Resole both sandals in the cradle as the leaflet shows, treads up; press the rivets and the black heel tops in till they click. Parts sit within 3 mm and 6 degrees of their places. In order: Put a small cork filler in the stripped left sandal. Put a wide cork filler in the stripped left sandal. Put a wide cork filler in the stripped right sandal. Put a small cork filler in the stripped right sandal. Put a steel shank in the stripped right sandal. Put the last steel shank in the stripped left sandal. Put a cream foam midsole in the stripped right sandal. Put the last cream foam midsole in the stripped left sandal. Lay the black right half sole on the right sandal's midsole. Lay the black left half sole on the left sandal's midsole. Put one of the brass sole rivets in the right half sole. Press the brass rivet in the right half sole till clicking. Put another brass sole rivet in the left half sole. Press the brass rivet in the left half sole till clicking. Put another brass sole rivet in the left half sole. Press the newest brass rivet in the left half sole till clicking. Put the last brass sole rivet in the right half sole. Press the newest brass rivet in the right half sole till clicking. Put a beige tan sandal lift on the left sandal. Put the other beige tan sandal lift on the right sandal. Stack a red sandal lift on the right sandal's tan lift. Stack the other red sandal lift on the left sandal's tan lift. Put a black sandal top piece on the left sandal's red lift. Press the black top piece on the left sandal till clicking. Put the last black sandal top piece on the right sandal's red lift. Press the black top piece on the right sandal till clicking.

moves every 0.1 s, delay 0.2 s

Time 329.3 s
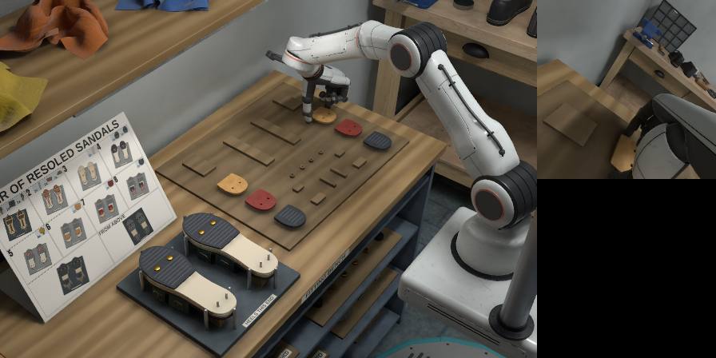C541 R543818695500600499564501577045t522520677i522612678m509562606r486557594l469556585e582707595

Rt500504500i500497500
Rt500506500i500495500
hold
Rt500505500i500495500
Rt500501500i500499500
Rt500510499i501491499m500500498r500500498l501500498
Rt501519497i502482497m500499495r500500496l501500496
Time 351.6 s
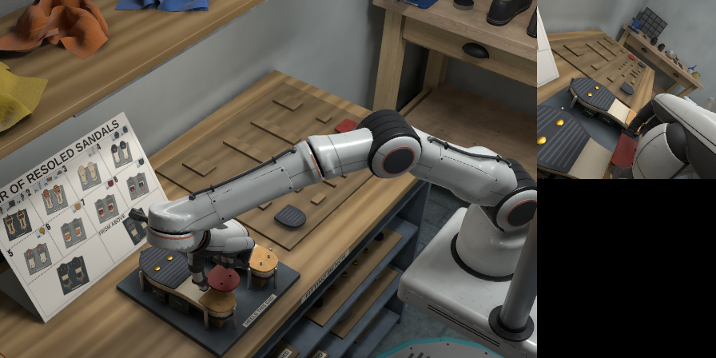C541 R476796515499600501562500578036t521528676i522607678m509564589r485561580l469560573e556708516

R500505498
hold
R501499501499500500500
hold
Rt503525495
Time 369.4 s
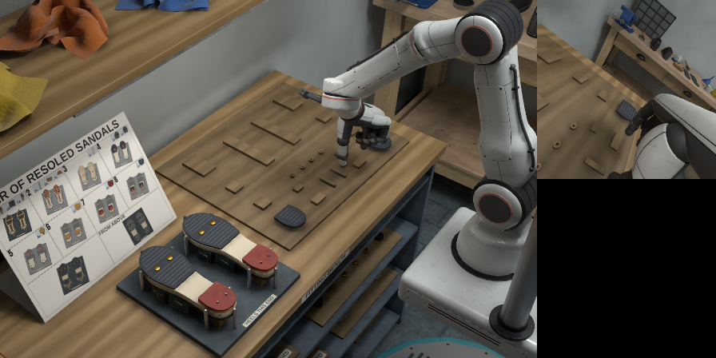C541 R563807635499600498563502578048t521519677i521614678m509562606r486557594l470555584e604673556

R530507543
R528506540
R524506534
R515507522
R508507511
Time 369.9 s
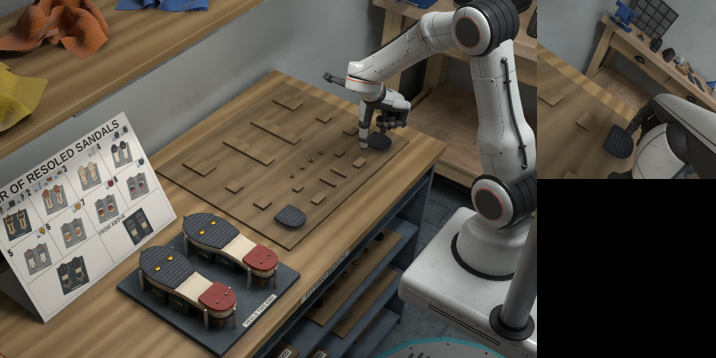C541 R579811658498600498563502577048t521519677i521614678m509562606r486557594l470555584e606676567

R503504505
R501501501
hold
hold
hold
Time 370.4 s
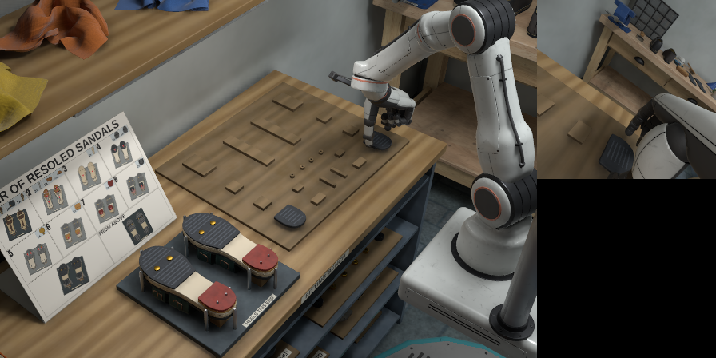C541 R582814662499600499563501577048t521519677i521614678m509562606r486557594l470555584e605678572

hold
hold
R500499499
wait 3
R501506499
R501512499
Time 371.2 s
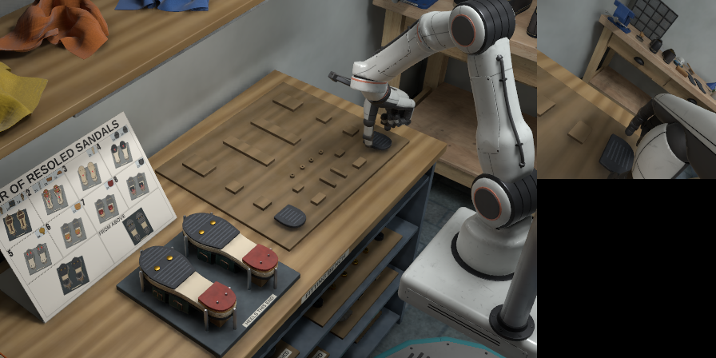C541 R582814662499600500563501577048t521519677i521614678m509562606r486557594l470555584e605678571

R501512499
R500509499
hold
hold
hold
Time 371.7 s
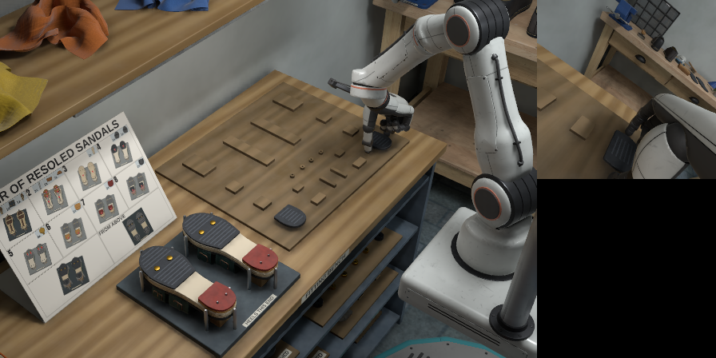C541 R582819662499600500563501577048t521519677i521614678m509562606r486557594l470555584e604680574

hold
Rt500503500i500497500
Rt500505500i500495500
Rt500505500i500495500
Rt500505500i500495500
Rt500504500i500495500
Rm500500499
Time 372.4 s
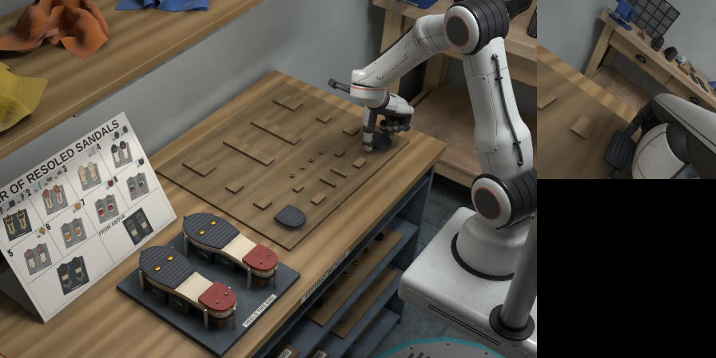C541 R582819662499600500563501577042t521523677i521610678m509562606r486557594l470555584e603680574

Rt501510498i502489498m500500496r500501497l500501497
Rt501518497i502483497m500499495r500500496l501501496
R501498499t501518497i502483497m500500495r500500496
R499491497t501520497i502481497m500500495r500500496l501501496
R496483493m500500495r500500496
R487483479t501517497i501483497m500500496r500501496l501501497
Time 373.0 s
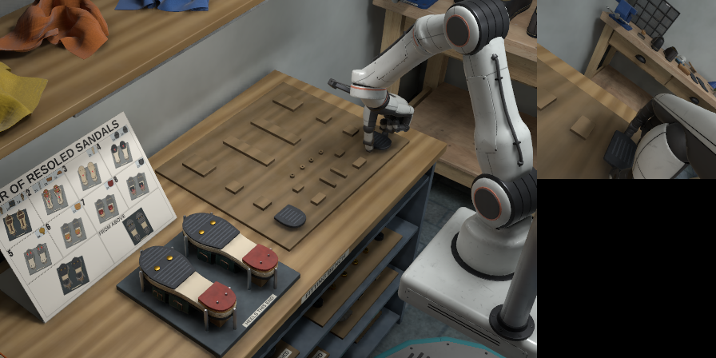C541 R582819662499600500563501577036t521526676i521606678m509561601r486557590l470556581e604679574

R477487464t501514498i501486498m500500496r500501496l500501497
R473491456t501511499i501489499m500500496r500501496l500501497
R472492455499500500500t501509499i501491499m500500496r500501496l500501497
R471493455t501507499i501493499m500501496r500501497l500501497
R471493454t500505499i500494499r500502498
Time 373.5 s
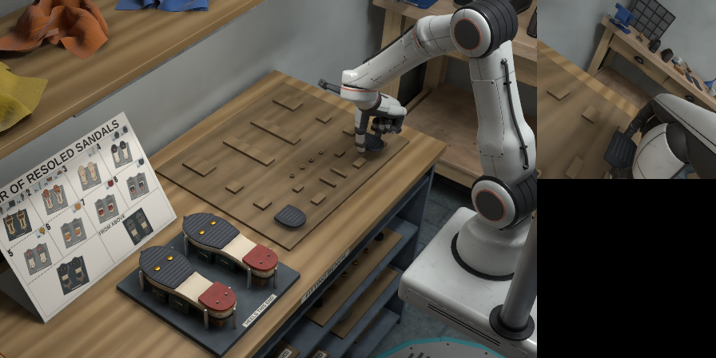C541 R573812649499600501564500577036t521527676i521606678m509562594r486558584l469558576e604675564

R472493454t500504499i501496499m500501500l501500500
R472493455t500505499i501495499m500500503r499501501l501499502
R471492455498499501500t500510499i501491499m500500502
R471493455t501515498i501486498l500500501
R471493455t501520497i501481497m500501498r500501499l500501499
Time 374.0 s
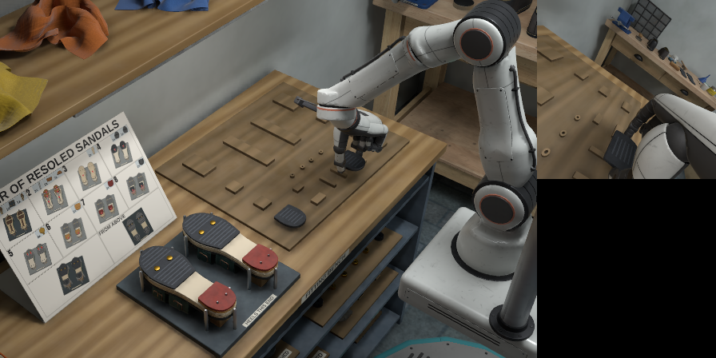C541 R558808624499600501564499577038t522525676i522607678m509563591r486560581l470559574e603673553

R472493456i502481497r500501498
R471492455498499500500t501517497i502483497m500501498l500501498
R472493455t501514498i502486498r500501498
R471493455t501511499i501489499m500500499
R472493456t501509499i501491499m500500499
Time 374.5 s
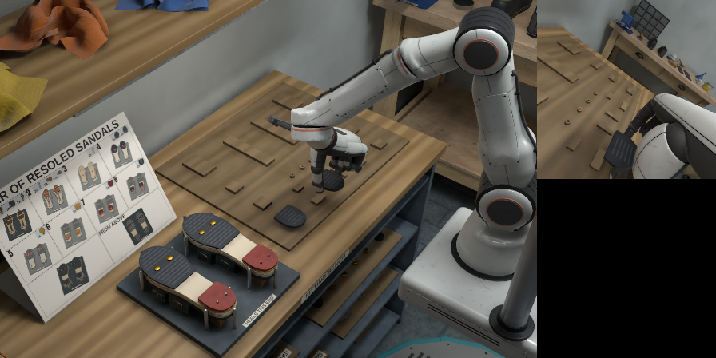C541 R542803600499600501563500578036t521527676i521605678m509564590r486560581l469559573e599673546

R472493456t501508499i501492499
R472493455t500506499i501494499
R472493455t500505499i501495499m500499502r500500501l501499501
R472493455i500495500m500499504r500499503l501499503
R472493456499499501500t500508499i500493499
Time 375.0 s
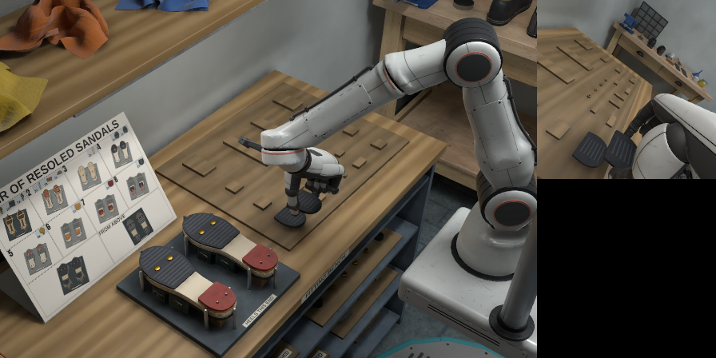C541 R526800576499600501563500578038t522526677i521606678m509564589r486561580l469560572e592675540

R472494456t500513498i501488498m500500501
R472495456t501516498i502484497m500500499r499501499l501500499
R472496457t501515498i502486498m500501497r499501497l500500498
R474499460
R479502467498499500500t501513498i501488498l500501498
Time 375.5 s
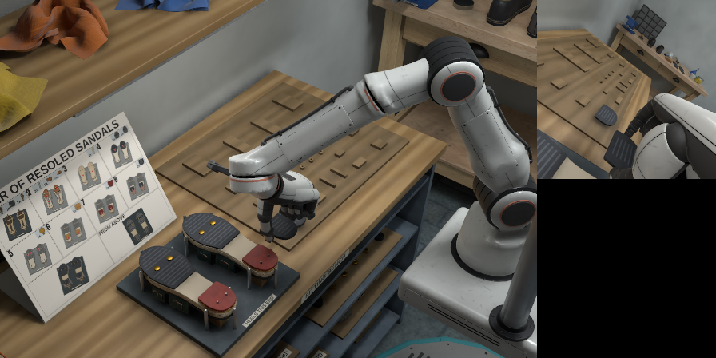C541 R510796552499600501562499578037t521526676i521606678m509563592r486560583l469559575e582680532

R487506479t501511499m500500499r500501499
R494509490i501489499r500501499
R498506498t501510499i501490499
Ri501491499
Rt501509499i501491499
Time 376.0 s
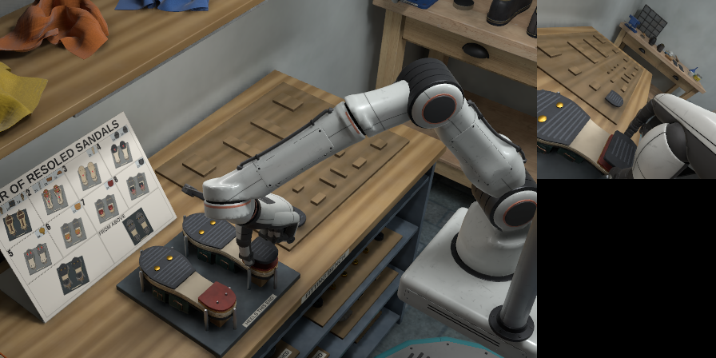C541 R500798537500600500562500579038t522526677i521606678m509564590r485561580l469560572e573687526

Rt500508499i501492499
R501499500500500501500
Rt500508499l501499501
R501501500t500509499i500491499
R501503500502500499500t501511499i501490499l501500500
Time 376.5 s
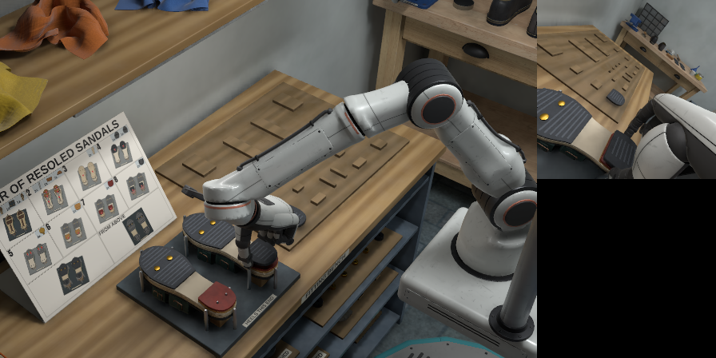C541 R500799536499600500562501579039t522525677i521607678m509564589r486561580l469560572e573687526

R502503500i501489499
R501502500501500499500
R502501501t500509499i501490499
R501501501t500508499i501491499
R501501500t500507499i500492499
